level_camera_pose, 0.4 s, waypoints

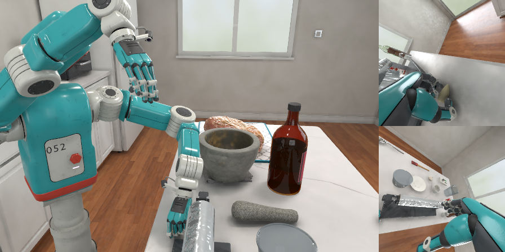R -84 128 500, 0 100 0, 63 0 -78, 63, tips 10 -8 81, 14 69 82, 3 70 83, -8 70 80, -19 69 68. L -30 498 562, 7 100 -3, 38 0 92, 11, tips 11 -17 72, 11 -47 73, 4 -29 49, -7 -26 44, -14 -26 40. Camera 500, 0 36 93, 100 0 0
R479532375500600500563500422063t500500500i500500500m500500500r500500500l500500500 L493625390507600497538500592011t500500500i500500500m500500500r500500500l500500500

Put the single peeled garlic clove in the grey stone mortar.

L493624390506600497539501592005t501497500i500508500m500500499r500500499
